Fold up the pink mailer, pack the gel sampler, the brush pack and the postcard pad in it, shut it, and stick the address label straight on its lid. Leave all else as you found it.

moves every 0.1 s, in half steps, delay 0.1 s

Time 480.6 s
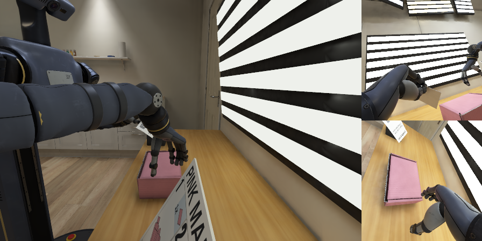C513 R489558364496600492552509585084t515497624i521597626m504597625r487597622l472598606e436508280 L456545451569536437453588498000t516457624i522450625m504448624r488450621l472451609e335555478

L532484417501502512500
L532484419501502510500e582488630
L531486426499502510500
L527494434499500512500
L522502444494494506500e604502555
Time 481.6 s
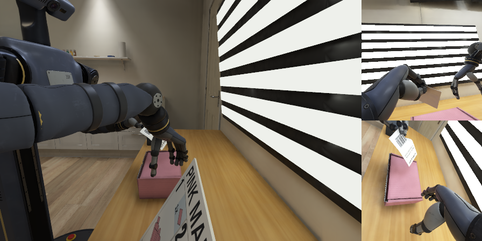C513 R489558364496600492552509585084t515497624i521597626m504597625r487597622l472598606e436508280 L468542417573533440447583481000t516457624i522450625m504449624r488450621l472451609e360564490

L513516461481482491500
L511516463483482489500
L510518467483482491500
L508518469483482493500e532516466
L506520471483484493500
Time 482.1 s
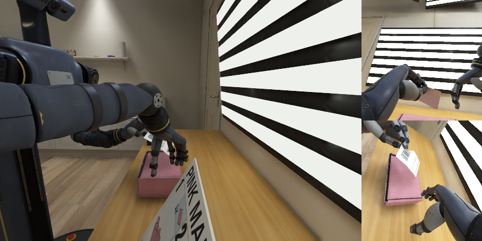C513 R490558364496600492552509585084t515497624i521597626m504597625r487597622l472598606e436508280 L472546407585517450459581459000t516457624i522450625m504449624r488450621l472451609e363571474

L506524475483484493500
L507524481485486493500
L505522484487486493500
L505522488488486495500
L503520488488488495500
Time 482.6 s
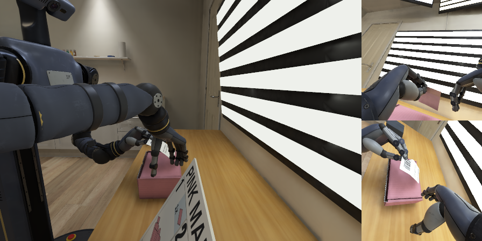C513 R489558364496600492552509585084t515497624i521597626m504597625r487597622l472598606e436508280 L474552401593504462473576441000t516457624i522450625m504449624r488450621l472451609e370574462

L502512494
hold
hold
hold
L500500500500498500500
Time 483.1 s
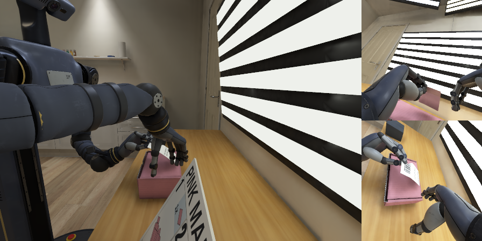C513 R489558364496600492552509585084t515497624i521597626m504597625r487597622l472598606e436508280 L474554400594500466477574437000t516457624i522450625m504449624r488450621l472451609e371574460

Rt514506502i501507498m500503500
Rt544532496i502523491m500517499r500508499l500501499
Rt558560480i504535482m500537492r498522494l497507496
Rt542580461i504534479m500545483r497532488l492515490
Rt499580453i504526479m501534482r496536480l489522484
